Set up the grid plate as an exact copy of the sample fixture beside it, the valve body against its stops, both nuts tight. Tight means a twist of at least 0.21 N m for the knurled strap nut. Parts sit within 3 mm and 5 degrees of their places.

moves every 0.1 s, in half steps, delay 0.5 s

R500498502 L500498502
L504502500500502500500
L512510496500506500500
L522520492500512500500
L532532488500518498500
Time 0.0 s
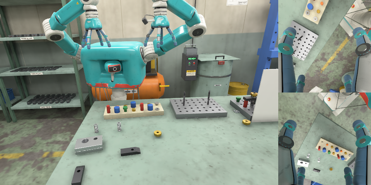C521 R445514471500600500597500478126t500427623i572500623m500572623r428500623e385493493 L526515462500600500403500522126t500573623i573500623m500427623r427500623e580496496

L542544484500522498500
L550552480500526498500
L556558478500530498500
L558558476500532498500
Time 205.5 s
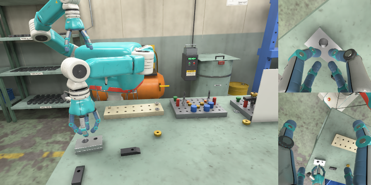C521 R428514454500600500593500464126t500427623i572500623m500572623r428500623e371493484 L452576373500600500480500598024t500519623i518500623m500481623r481500623e503529424

Lt500507500i506500501r493500501
Lt500507500i507500501m500496500r493500501
Lt500507500i507500501m500496500r493500501
Lt500508500i507500501m500495500r493500501
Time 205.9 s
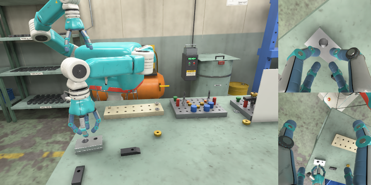C521 R428514454500600500593500464126t500427623i572500623m500572623r428500623e371493484 L452576373500600500480500598031t500523623i522500624m500479623r477500624e503529424

Lt500508500i507500501m500495501r493500501
Lt500508500i507500501m500495501r493500501
Lt500506500i507500501m500495501r493500501
Li507500500m500496500r493500500
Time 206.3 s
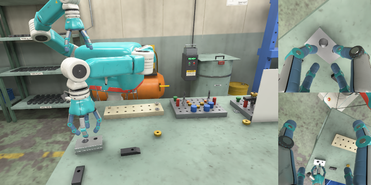C521 R428514454500600500593500464126t500427623i572500623m500572623r428500623e371493484 L452576373500600500480500598044t500532623i529500625m500475623r470500626e503529424

Li507500500m500496500r493500500
Li507500500m500496500r493500500
Li507500500m500496500r493500500
Li507500500m500496500r493500500
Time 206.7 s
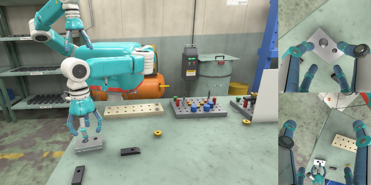C521 R428514454500600500593500464126t500427623i572500623m500572623r428500623e371493484 L452576373500600500480500598060t500543623i538500627m500469624r461500627e503529424

Li507500500m500496500r493500500
Li507500500m500496500r493500500
Li507500499m500496500r493500499
Li507500499m500496500r493500499
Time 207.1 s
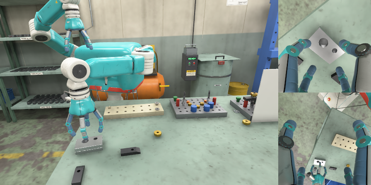C521 R428514454500600500593500464126t500427623i572500623m500572623r428500623e371493484 L452576373500600500480500598065t500544623i545500627m500465624r454500627e503529424

Li507500499m500496500r493500499
L502498502i518500495m500496499r482500495
L500504502i518500494r482500494
L500508502i517500493r483500493
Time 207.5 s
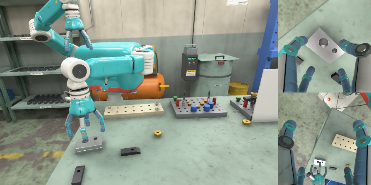C521 R428514454500600500593500464126t500427623i572500623m500572623r428500623e371493484 L452576373500600500480500598070t500544623i554500627m500460624r445500627e503529424

L500512504500498500500i517500492r483500492
L500512504i516500491r484500491
L500512504i515500490r484500489
L500514504i512500491r489500491
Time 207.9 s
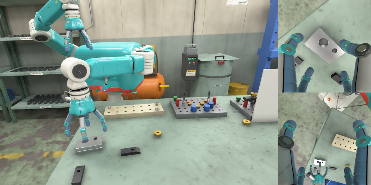C521 R428514454500600500593500464126t500427623i572500623m500572623r428500623e371493484 L453577373500600500480500598074t500544623i569500623m500456623r430500624e503529424

L500514502r491500492
L500512502i505500497
Li505500497
Li505500497
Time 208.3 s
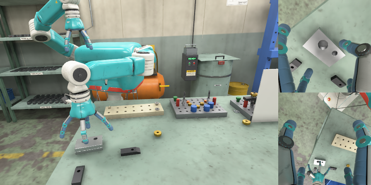C521 R428514454500600500593500464126t500427623i572500623m500572623r428500623e371493484 L452579373500600500479500598075t500544623i585500615m500455623r413500616e504531424

Li503500498
hold
L502500502
L502508500i500500499
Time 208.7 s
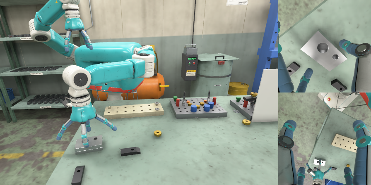C521 R428514454500600500593500464126t500427623i572500623m500572623r428500623e371493484 L452583374500600500479500598075t500544623i596500608m500455623r403500607e504532424

L504518498
L504522498i502500498
L502520500i504500496
L500516500i504500496
L500512502i501500498
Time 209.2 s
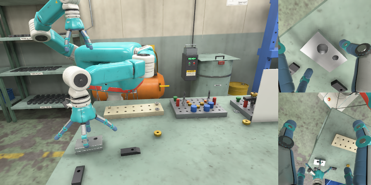C521 R428514454500600500593500464126t500427623i572500623m500572623r428500623e371493484 L452584373500600500479500598075t500544623i599500606m500455623r403500607e504533424

L502506502
Li498500501
L500498502
L500498502
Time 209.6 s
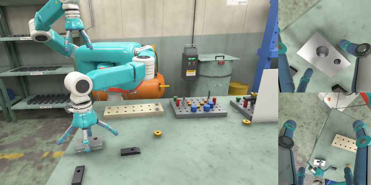C521 R428514454500600500593500464126t500427623i572500623m500572623r428500623e371493484 L453588373500600500479500598075t500544623i599500606m500455623r403500607e504535424

hold
hold
Lt500482500m500512501
Lt500491505m500507503
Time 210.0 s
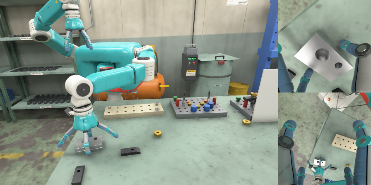C521 R428514454500600500593500464126t500427623i572500623m500572623r428500623e371493484 L453590373500600500479500598075t500544623i595500608m500455623r403500607e504536424

Lt500490504m500507503
Lt500490503m500507502
Lt500489502m500507502
Lt500487501m500507502
Lt500483498m500507502
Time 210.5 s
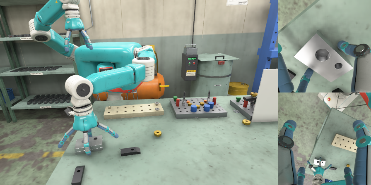C521 R428514454500600500593500464126t500427623i572500623m500572623r428500623e371493484 L453590373500600500479500598059t500535627i595500609m500462625r403500607e504536424

Lt500482497
Lm500509501
Lt500488497m500514500
Lt500490497m500516499
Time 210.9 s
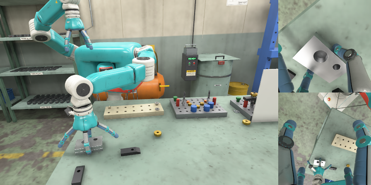C521 R428514454500600500593500464126t500427623i572500623m500572623r428500623e371493484 L453590373500600500479500598052t500529630i595500609m500464628r403500607e504536424

Lm500517499
L502498500
L502492500
L502484500
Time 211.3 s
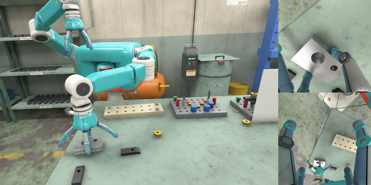C521 R428514454500600500593500464126t500427623i572500623m500572623r428500623e371493484 L453590373500600500479500598051t500523630i595500609m500458630r403500607e504536424

L502478502
L500474504
L500474504
L500474502
L500476502
L500478504
